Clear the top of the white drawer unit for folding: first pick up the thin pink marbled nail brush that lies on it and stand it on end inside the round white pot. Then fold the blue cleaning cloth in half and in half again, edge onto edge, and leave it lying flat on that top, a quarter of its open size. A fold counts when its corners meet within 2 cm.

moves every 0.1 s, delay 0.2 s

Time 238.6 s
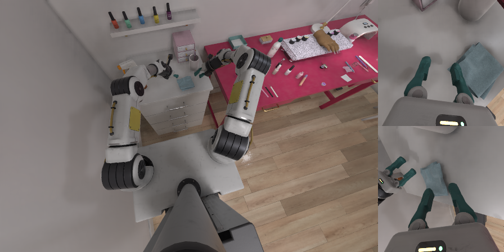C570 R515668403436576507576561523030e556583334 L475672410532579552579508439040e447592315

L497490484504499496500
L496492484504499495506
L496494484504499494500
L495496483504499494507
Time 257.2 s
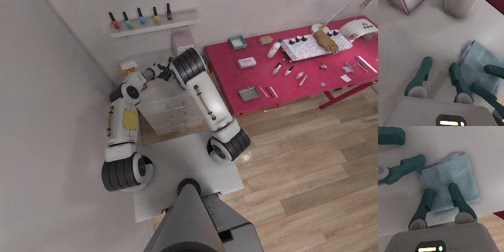C569 R487681395496586551595488529030e498573321 L473679413546573550568507427034e437606317

hold
hold
L501500499
L503500499
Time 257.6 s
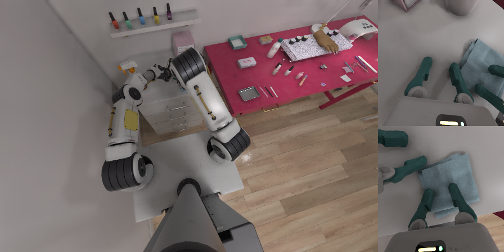C569 R487681395496586551595488529030e498573321 L473681413546573550568507427034e438608318

L504500499
L505500500
L506500501
L506500501
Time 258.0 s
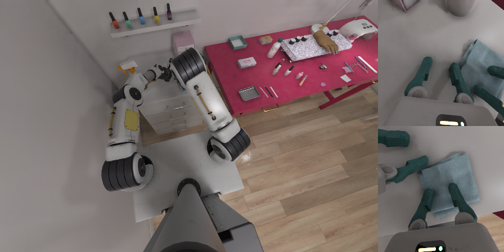C569 R488681396496586551595488529030e498573322 L474681413546573550568507427034e439608318

L505499500
L505499500
L506499500
L505499500
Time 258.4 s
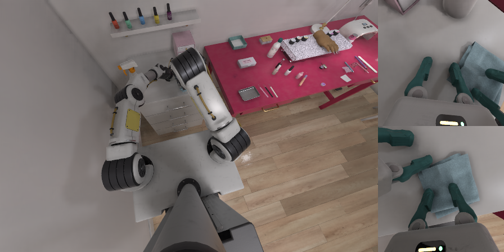C569 R488681396496586551595488529030e498573322 L476681414546573550568507427034e440609318

L504499500
L504499500
L504499500
hold
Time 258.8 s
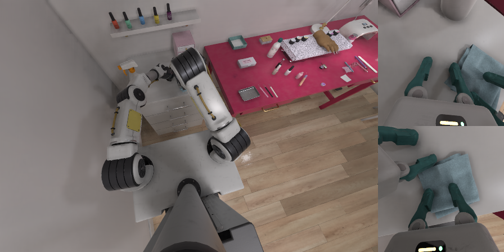C569 R487681395496586551595488529030e498573322 L478681414546573550568507427034e442609318

hold
hold
L499497500
L498494502500500500503
L498490501499500499500
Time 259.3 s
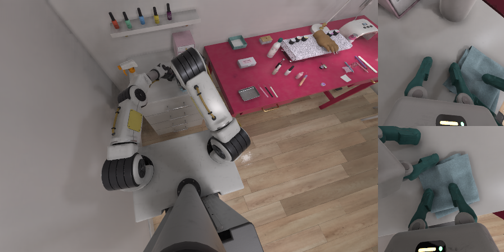C570 R491679394496586551595488528030e501572320 L483680413546573550568507427034e446609317

L499488499498499498494
L499488497497499497500
L500490496496500496491
L500493494496501496500
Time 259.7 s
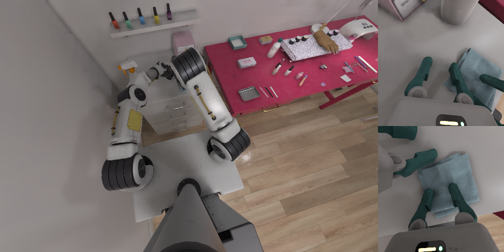C570 R491679394496586551595488528030e501572320 L482677413547573549568505427034e446607317

L500497492496500496486
L501499491496500496500
L502499490496500496497
L502500488496500497500
